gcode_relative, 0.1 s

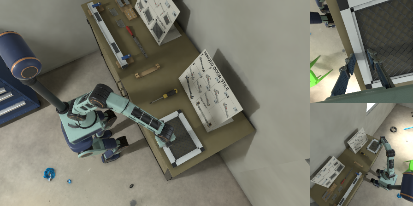R 398 -394 31, 0 0 -100, 100 0 0, 39. Base. Camera 236 -599 1355, 16 33 -93, 88 -47 -1

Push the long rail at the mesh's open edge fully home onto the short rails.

G91 G1 X-0.5 Y0.0 Z8.0 A0.0 B0.0 C0.0 S39.1
